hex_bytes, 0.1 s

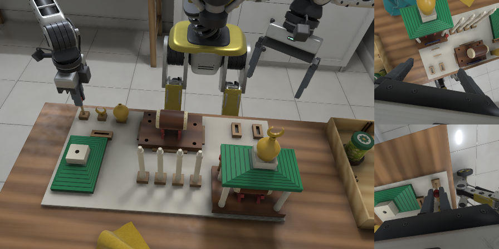R -273 617 609, 0 100 0, 4 0 100, 14. L 229 444 521, -19 94 -29, -85 0 53, 110. Base. Camera 701, 5 76 65, 100 -6 0

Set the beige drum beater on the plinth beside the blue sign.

8007FF7F9800800800FFF800800800800800800012800800800
